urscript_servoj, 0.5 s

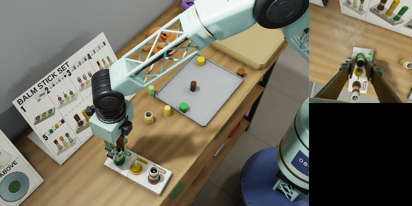R joints 43 39 91 0 50 39, 640 -564 104, 0 0 -100, -99 -15 0, 31. Torso joints 60. Camera 1027 -110 1194, -47 -35 -81, -61 79 1
servoj([0.7464, 0.6728, 1.5922, -0.0003, 0.8762, 0.6736])
rq_move(209)
set_torso([0.060])

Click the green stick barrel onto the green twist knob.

servoj([0.7463, 0.6823, 1.5980, -0.0005, 0.8618, 0.6737])
rq_move(255)
